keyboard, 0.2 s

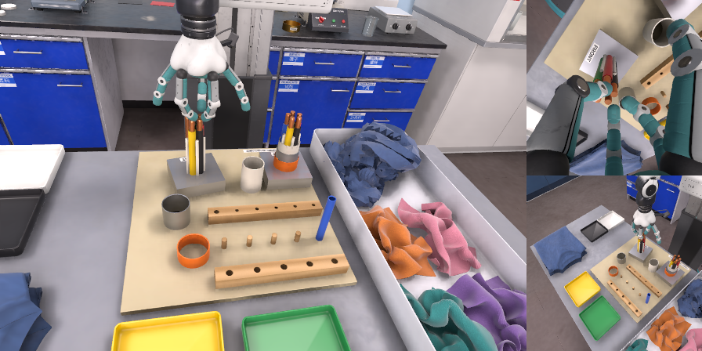R -89 343 609, 1 100 0, 4 0 -100, 21, tips 0 -18 146, 91 -30 144, 11 15 146, -12 16 147, -90 -29 145. Camera 548, 7 63 77, 99 -11 0

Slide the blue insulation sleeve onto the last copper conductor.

> r1 z2 thumb 0 -1 0 index 11 -3 -7 ring 1 0 0 little -11 -4 -7
